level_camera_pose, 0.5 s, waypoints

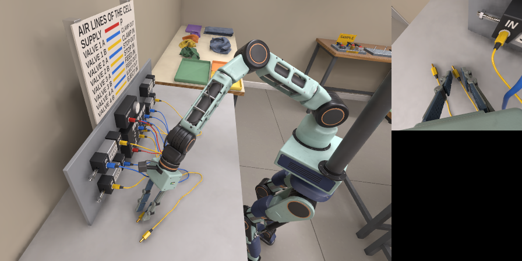R -116 662 386, -39 85 -35, -66 1 75, 29. Base. Camera 692, 5 62 78, 100 -8 0
R471665346461585465434501575029 B500500500

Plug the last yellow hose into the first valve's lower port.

R471668347460585466435500576029
